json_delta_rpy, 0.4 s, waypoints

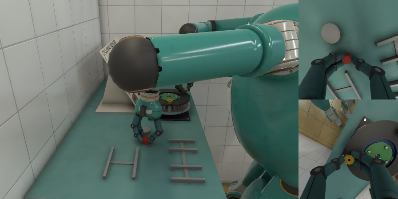R 348 -93 93, 0 0 -100, 52 86 0, 15, tips 0 -16 145, 12 15 146, -12 17 146. L 364 232 22, 8 0 -100, -100 3 -8, 14, tips 0 15 145, 12 -17 146, -12 -16 147. Base. Camera 41 829 452, 43 -81 -39, -89 -46 0

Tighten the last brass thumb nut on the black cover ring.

{"right": {"position": {"x": 0.9, "y": 0.7, "z": 0.0}, "rotation": {"roll": -0.4, "pitch": -0.2, "yaw": -55.1}, "grip": 0.00, "thumb": {"thumb_x": 0.0, "thumb_y": 7.0, "thumb_z": -3.0}, "index": {"index_x": 0.0, "index_y": -4.0, "index_z": -2.0}, "middle": {"middle_x": 0.0, "middle_y": -5.0, "middle_z": -1.9}}, "left": {"position": {"x": 0.4, "y": -0.1, "z": -0.6}, "grip": 0.00, "thumb": {"thumb_x": 0.0, "thumb_y": -10.6, "thumb_z": -4.3}, "index": {"index_x": 0.0, "index_y": 8.2, "index_z": -2.7}, "middle": {"middle_x": 0.0, "middle_y": 9.1, "middle_z": -3.1}}, "base": {"forward": 0.1, "left": -0.1, "turn_left": 0.0}}
